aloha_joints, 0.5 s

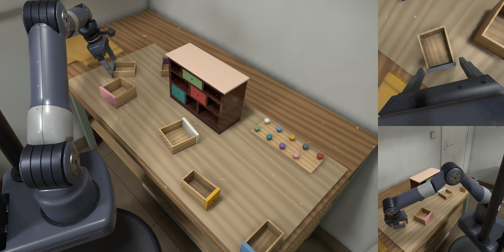R joints -76 56 51 -21 74 98, 283 559 57, 33 -10 -94, -28 -96 0, 90. Torso joints 398. Base. Camera 225 -510 747, 25 65 -72, 94 -35 1
[-1.318, 0.985, 0.898, -0.364, 1.288, 1.710, 0.82, 0.398, 0.000, 0.000, 0.000]

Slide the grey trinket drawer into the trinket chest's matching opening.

[-1.319, 1.013, 0.917, -0.369, 1.243, 1.728, 0.82, 0.398, 0.000, 0.000, 0.000]
